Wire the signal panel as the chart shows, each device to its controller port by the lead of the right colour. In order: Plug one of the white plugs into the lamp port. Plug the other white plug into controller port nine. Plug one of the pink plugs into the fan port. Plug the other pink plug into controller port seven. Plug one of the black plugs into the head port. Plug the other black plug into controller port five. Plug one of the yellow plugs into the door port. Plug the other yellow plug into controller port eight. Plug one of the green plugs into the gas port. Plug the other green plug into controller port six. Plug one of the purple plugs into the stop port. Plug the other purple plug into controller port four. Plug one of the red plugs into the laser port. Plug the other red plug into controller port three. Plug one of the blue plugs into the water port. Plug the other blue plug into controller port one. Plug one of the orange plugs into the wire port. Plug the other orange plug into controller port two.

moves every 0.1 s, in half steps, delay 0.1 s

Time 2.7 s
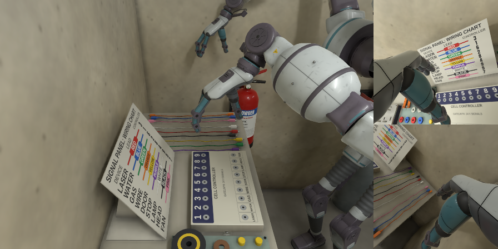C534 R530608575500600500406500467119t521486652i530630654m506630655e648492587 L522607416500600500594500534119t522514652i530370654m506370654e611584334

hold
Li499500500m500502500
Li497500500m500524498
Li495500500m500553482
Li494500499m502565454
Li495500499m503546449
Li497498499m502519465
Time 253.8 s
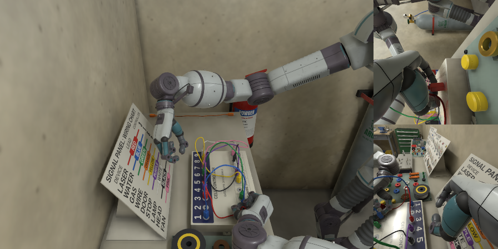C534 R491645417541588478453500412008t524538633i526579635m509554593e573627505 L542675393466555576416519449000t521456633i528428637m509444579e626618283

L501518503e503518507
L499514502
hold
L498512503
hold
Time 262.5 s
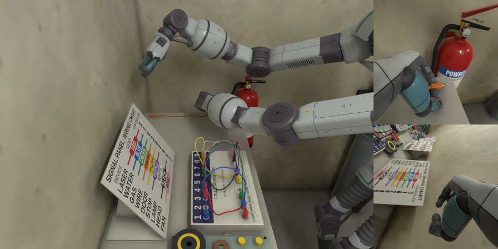C534 R455603491444582491486479403008t524538633i526579635m509554593e582613546 L553689551563578505508500400007t524462633i526422635m508446593e578622431

L498502499500498500500t500496500i501505500
Lt499497500i500506500m500500501
Lt499500499i500503499
Lt500495498i501506497m500500497
Lt501491496i502510495m500501496
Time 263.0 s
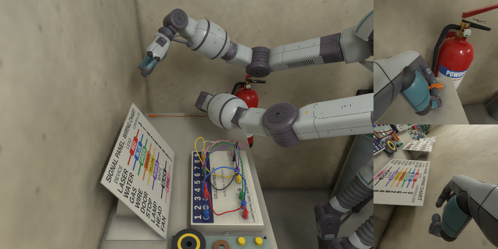C534 R456602491444582491486479403008t524538633i526579635m509554593e582613546 L553689551563578506510500400001t525459633i527428636m508446593e578622430

L500498500t501488495i502512494m500500496
L501482487501500503500t501487494i503513493m500500496e479494464
L503464472499500506500t501488495i502512494m500500496e462490431
L506456450499500509500t501490496i502510494m500500496e456490406
L510460436501502510500t501489495i501512493m500500496e459492396
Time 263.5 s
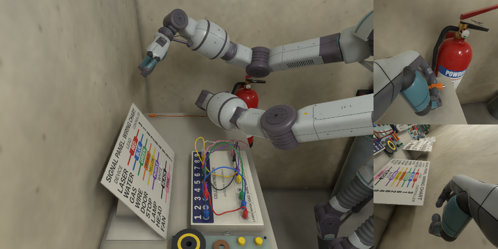C534 R455603492444582491486479403008t524538633i526579635m509554593e581613546 L553685547560580505510499400000t524457633i527429636m508446586e572621418

L512470418501506510500t502487494i503513492m500500496e465492395
L513480408499512509500i502514492m500500496e473494400
L513486401499518509500m500499497e479494406
R502502501499500502500 L512490398500522507500e484492414
R504512500500502504500 L511490404499522506500m500498498
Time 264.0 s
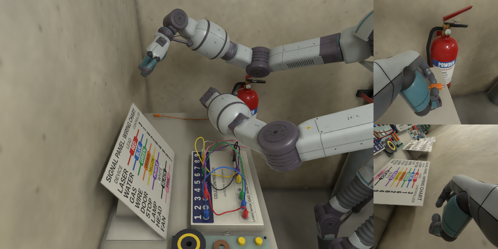C534 R455603491444582491486479403008t524538633i526579635m509554593e582613547 L556679525551586501501501400000t524457633i527429636m508445580e565619392

R511526502500506507500 L508490416499518506500
R518546501500512512500 L506488431500516507500
R526562506500516516500 L501488440499514509500
R534576509499518521500 L499480439500512512500e491478445
R538584514501520522500 L500474434501512514500e491472434
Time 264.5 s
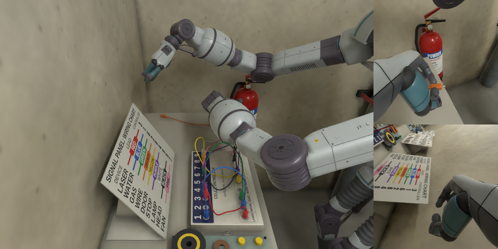C534 R459613492435576496479478405008t524538633i526579635m509554593e594627552 L557676505543590494487500401001t524457633i527429636m508444578e563616375

R542592516504524521500 L502468427503512518500e494470424
R546594516506524522500 L500460423504512521500e497466419
R550592521505524519500 L499452420506512525500e500458414
R552594526505526515500 L499448420507512527500
R553592532507526509500 L501440421508512530500
